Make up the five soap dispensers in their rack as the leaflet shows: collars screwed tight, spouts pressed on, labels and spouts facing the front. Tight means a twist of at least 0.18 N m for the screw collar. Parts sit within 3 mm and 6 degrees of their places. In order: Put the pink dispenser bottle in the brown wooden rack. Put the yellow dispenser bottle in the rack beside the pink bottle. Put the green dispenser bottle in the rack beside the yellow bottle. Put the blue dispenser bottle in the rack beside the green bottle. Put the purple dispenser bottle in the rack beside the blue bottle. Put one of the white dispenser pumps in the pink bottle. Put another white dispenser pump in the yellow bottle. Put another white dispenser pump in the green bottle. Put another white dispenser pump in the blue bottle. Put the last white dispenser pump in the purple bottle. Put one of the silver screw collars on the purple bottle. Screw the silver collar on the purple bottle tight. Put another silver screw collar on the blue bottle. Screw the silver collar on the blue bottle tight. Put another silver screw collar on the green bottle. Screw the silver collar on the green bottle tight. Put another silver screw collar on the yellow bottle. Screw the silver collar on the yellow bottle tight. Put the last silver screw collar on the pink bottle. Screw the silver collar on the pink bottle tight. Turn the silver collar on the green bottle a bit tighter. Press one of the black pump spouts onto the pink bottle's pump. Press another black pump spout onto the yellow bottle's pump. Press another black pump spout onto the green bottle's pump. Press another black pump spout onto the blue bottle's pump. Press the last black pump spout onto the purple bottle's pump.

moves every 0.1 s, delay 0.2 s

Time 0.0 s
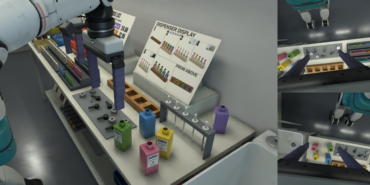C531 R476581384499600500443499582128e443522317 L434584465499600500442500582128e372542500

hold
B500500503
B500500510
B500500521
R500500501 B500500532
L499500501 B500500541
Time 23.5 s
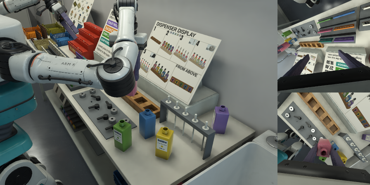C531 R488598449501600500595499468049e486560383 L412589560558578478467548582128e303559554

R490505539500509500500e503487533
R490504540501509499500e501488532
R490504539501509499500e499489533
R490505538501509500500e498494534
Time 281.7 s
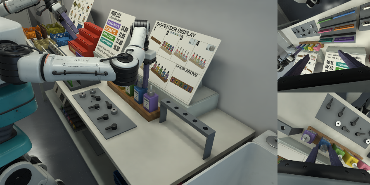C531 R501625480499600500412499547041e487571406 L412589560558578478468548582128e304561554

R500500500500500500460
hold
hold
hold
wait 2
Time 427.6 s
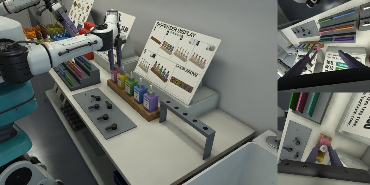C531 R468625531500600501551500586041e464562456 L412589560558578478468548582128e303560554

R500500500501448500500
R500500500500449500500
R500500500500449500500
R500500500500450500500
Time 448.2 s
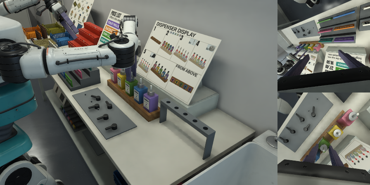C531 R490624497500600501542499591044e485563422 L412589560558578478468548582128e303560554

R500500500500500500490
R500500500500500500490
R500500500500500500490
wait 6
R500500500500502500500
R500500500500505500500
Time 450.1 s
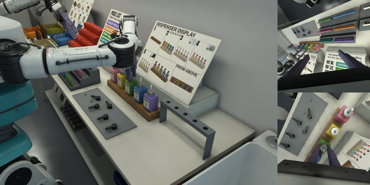C531 R490624497501600501557499582031e485563422 L412589560558578478468548582128e303560554

R499500500500506500500
R499500500500505500500
R500500500500505500500
R500500500500506501500
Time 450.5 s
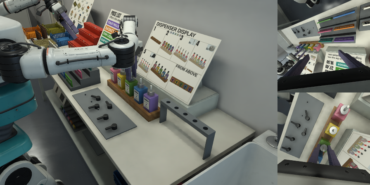C531 R490624497501600501563499578031e485563422 L412589560558578478468548582128e303560554

R500500500500506501500
R500500500500505500500
R500500499500505500500
R500500499500506500500
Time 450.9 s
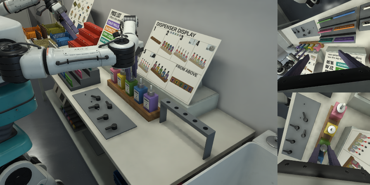C531 R490624496500600501570499572031e485563422 L412589560558578478468548582128e303560554

R500500500500506500500
R500500500500506500500
R500500500500506500500
R500500500500505500500
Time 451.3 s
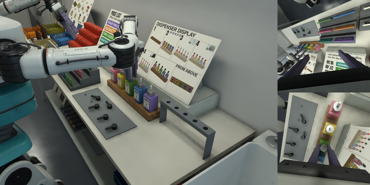C531 R490624496501600501576499565031e485564422 L412589560558578478468548582128e303560554

R500500500500505500500
R500500500500506500500
R500500500500506500500
R500500500500505500500e501497499
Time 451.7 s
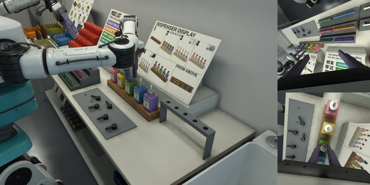C531 R490624496501600501581499558031e485564422 L412589560558578478468548582128e303560554

R500500500500505500500e500496500
R500500500500506500500
R500500500500506500500
R500500500500506500500
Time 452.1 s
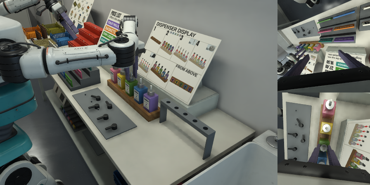C531 R490624496501600501586499551031e485563422 L412589560558578478468548582128e303560554

R500500500500506500500
R500500500500506500500
R500500500500505500500
R500500500500505500500
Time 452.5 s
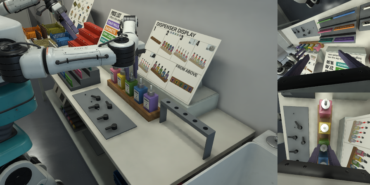C531 R490624496501600501590499543031e485563422 L412589560558578478468548582128e303560554

R500500500500506500500
R500500500500506500500
R500500500500505500500
R500500500500503500500
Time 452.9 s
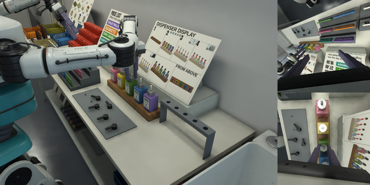C531 R490624496501600501593499536031e485563422 L412589560558578478468548582128e303560554

R500499500500503500500
hold
R500499500500502500500
R499499500500503500500
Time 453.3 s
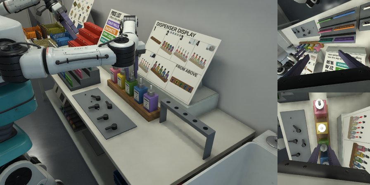C531 R490624496501600501594499533031e485563422 L412589560558578478468548582128e303560554

R499499500500503500500
R500499500500502500500
R500499500500502500500
R500499500500503500500
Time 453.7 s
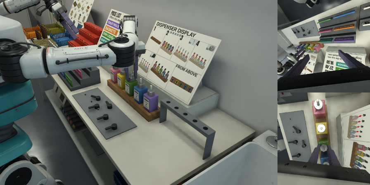C531 R490624496501600501595499530031e485563422 L412589560558578478468548582128e303560554

R500500500500503500500
R500500500500503500500
R500500500500504500500
R500500499500505500500
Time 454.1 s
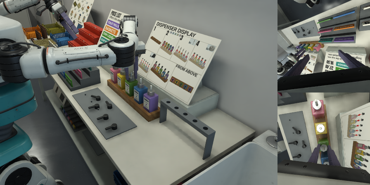C531 R490624496501600501596499527031e485563422 L412589560558578478468548582128e303560554

R500500499500506500500
R500500500500506500500
R500500500500506500500
R499500500500506500500
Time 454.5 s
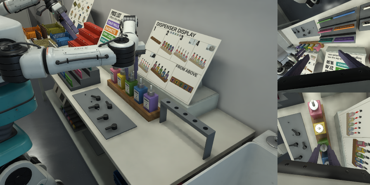C531 R490624496501600501598499519031e485563422 L412589560558578478468548582128e303560554

R500500500500506500500
R500500500500506500500
R500500500500506500500
R500500500500505500500
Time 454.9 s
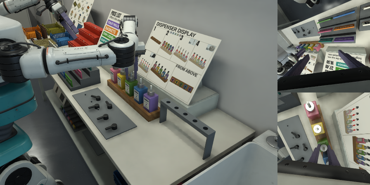C531 R490624496501600501600499509030e485563422 L412589560558578478468548582128e303560554

R500500500500505500500
R500500500500506500500
R500500500500507500500
R500500500500499500500
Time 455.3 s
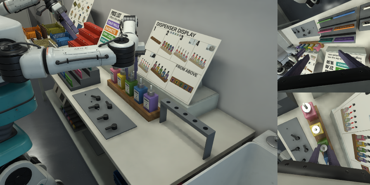C531 R490624496501600500600499501029e485563422 L412589560558578478468548582128e303560554

hold
hold
hold
hold
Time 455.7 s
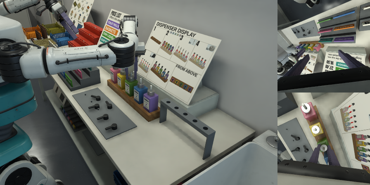C531 R490624496501600500600499503029e485563422 L412589560558578478468548582128e303560554

R500500500500501500500
R500500500500502500500
R500500500500502500500
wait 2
R500500500500501500500
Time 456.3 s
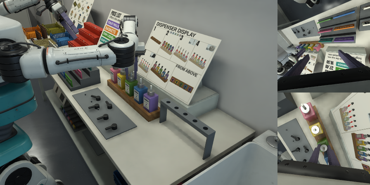C531 R490624496501600500600499501029e485563422 L412589560558578478468548582128e303560554

hold
R500500500500501500500
hold
hold
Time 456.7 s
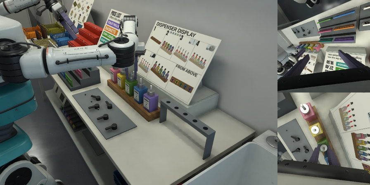C531 R490624496501600500600499500029e485563422 L412589560558578478468548582128e303560554

R500500500500501500500
R500500500500502500500
hold
hold
R500500500500501500517
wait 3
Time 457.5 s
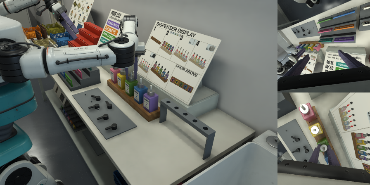C531 R490624496501600500600499499032e485563422 L412589560558578478468548582128e303560554

hold
hold
R500494500500497500500
R500487500500494500500
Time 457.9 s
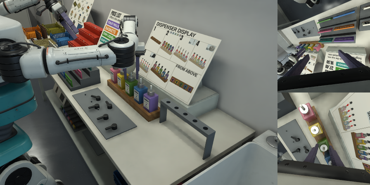C531 R490624496501600500600499499046e485563422 L412589560558578478468548582128e303560554

R500479500500490500500
R500475500500486500500
R502477497500484500500
R504482493500483500500
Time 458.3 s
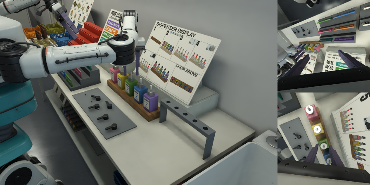C531 R490616496501600501599499514046e485559422 L412589560558578478468548582128e303560554

R507490489500482500500
R509497486500482500500
R509500485499482500500
R509500485499482500500
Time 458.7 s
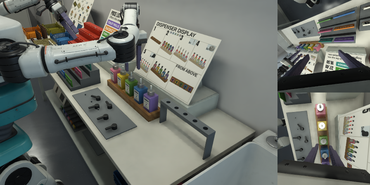C531 R493611492501600501592499540046e486558418 L412589560558578478468548582128e303560554

R509500485500482500500
R508500485500483500500
R509500485500483500500
R509501485499482500500
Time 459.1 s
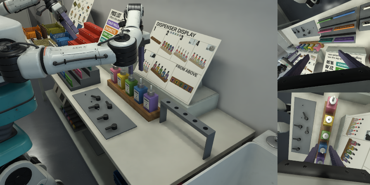C531 R497611485501600501577499564046e487558412 L412589560558578478468548582128e303560554

R508504486499482500500
R507508488500482500500
R504515493500484500500
R502521498500487500500
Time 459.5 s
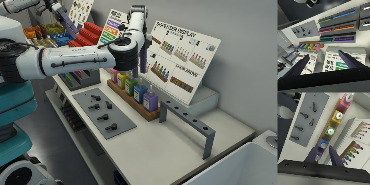C531 R500612479501600501556499583046e488559406 L412589560558578478468548582128e303560554

R501519500500490500500
R500512500500494500500
hold
R500501500500499500500
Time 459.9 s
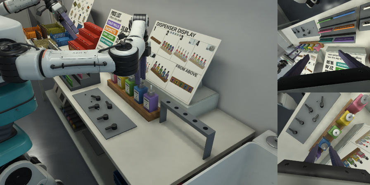C531 R501620479500600501542499591046e488562405 L412589560558578478468548582128e303560554

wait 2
R500500500
R500502500
R501505501
R501506501
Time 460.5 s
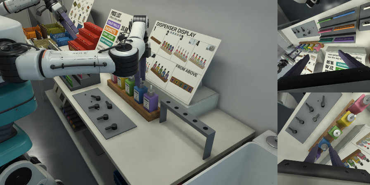C531 R501620479500600501542499591046e488563405 L412589560558578478468548582128e303560554

R501505501
R501505501
R500505500499500501500
R500504500
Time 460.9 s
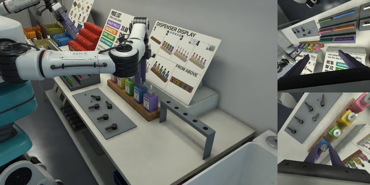C531 R501623479500600501542499591046e488563405 L412589560558578478468548582128e303560554

R500502500500500500500
hold
hold
hold
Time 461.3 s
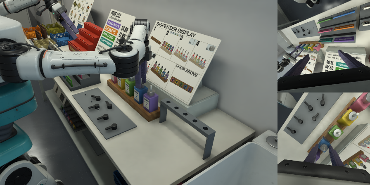C531 R501624479500600500542500591046e488564406 L412589560558578478468548582128e303560554

R500500500500500500460
R500500500500500500460
R500500500500500500460
hold
R500500500500500500470
hold
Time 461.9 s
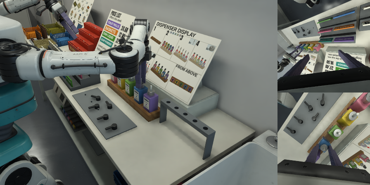C531 R501624479500600501542500591030e488564406 L412589560558578478468548582128e303560554

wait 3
R500500500500501500500
R500499500500503500500
R500499500500504500500
R500500500500505500500
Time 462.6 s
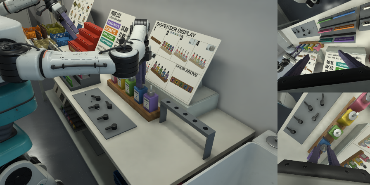C531 R501624479500600500544500590030e488564406 L412589560558578478468548582128e303560554

R500500500500506500500
R500500500500499500500
hold
hold
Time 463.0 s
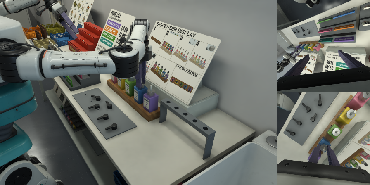C531 R501624479500600500546500589030e488564406 L412589560558578478468548582128e303560554

hold
hold
R500500500500502500500
R500499500500503500500
hold
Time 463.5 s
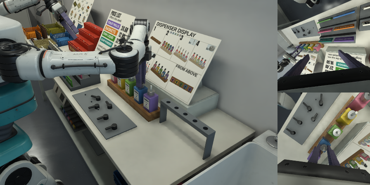C531 R501624479500600500546500589030e488564406 L412589560558578478468548582128e303560554

hold
R500500500500501500500
R500500500500502500500
hold
hold
R500500500500501500516
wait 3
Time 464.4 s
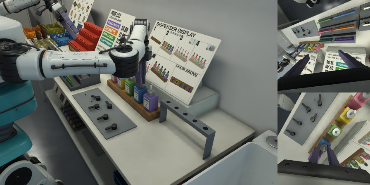C531 R501624479500600500548500588030e488564406 L412589560558578478468548582128e303560554

hold
hold
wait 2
R500494500
R500488500
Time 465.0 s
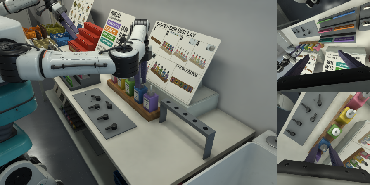C531 R501624479500600500548500587046e488564406 L412589560558578478468548582128e303560554

R500480500501499500500
R499475501
R494478508500499500500
R488485517499498500500
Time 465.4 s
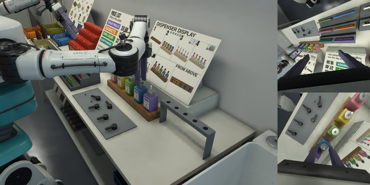C531 R501617479500600501548499588046e488561406 L412589560558578478468548582128e303560554

R485493523
R483498525500499500500
R482500527
R482500528500499500500
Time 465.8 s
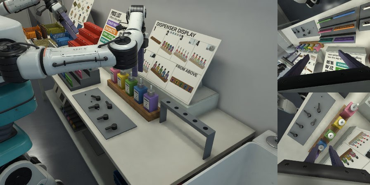C531 R496612487500600500546500589046e486559415 L412589560558578478467548582128e303560554

R483500527
R483500527501499500500
R483499527
R482500527500499499500
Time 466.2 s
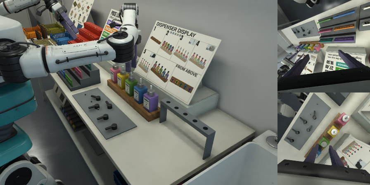C531 R488612499499600500545500589046e483559427 L412589560558578478467548582128e303560554

R483503526500498499500
R485508523
R491516514
R497521505501499500500
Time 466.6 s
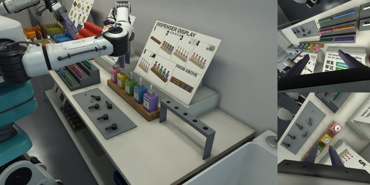C531 R480612511500600500543500590046e478558438 L412589560558578478467548582128e303560554

R500518501
R500512500
R500506500
R500502500
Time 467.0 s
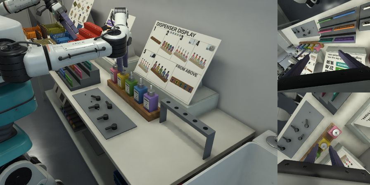C531 R479620514500600501542499591046e478562439 L412589560558578478468548582128e303560554

hold
hold
R500501500
R500503500
R500505500
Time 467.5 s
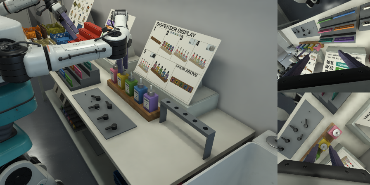C531 R479621514500600501542499591046e478562438 L412589560558578478468548582128e303560554

R500506500500499501500
R500505501
R500503501
hold
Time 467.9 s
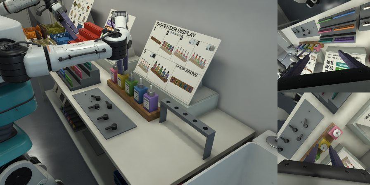C531 R479623514499600501541499591046e478564439 L412589560558578478468548582128e303560554

hold
hold
R500500499499500500460
R500500499499500500460
R500500500500500500460
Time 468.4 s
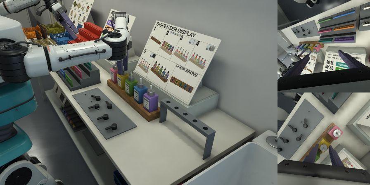C531 R479624514499600501541499591046e477564439 L412589560558578478468548582128e303560554

hold
hold
hold
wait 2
R500500500500500500469
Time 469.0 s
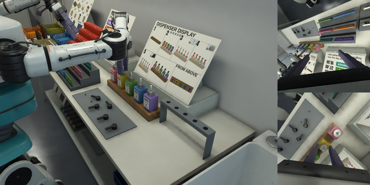C531 R479624514499600501541500591038e477564439 L412589560558578478468548582128e303560554

hold
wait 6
R500499500500503500500
R500499500500505500500
R500499500500506500500
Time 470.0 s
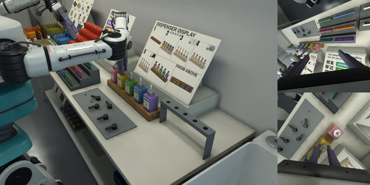C531 R479624514499600500542500591031e477564439 L412589560558578478468548582128e303560554

R500499500500506500500
R500500500500504500500
R500500500500503500500
hold
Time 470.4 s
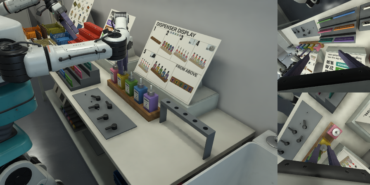C531 R479624514499600501549500587030e477564439 L412589560558578478468548582128e303560554

R500500500500502500500
R500500500500502500500
R500500500500502500500
R500500500500503500500
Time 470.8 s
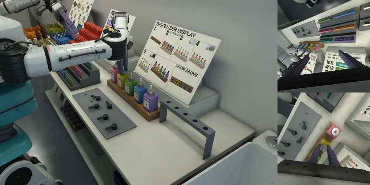C531 R479624514499600501552500585030e477564439 L412589560558578478468548582128e303560554

R500500500500505500500
R500500500500506500500
R500499500500506500500
R500499500500506500500
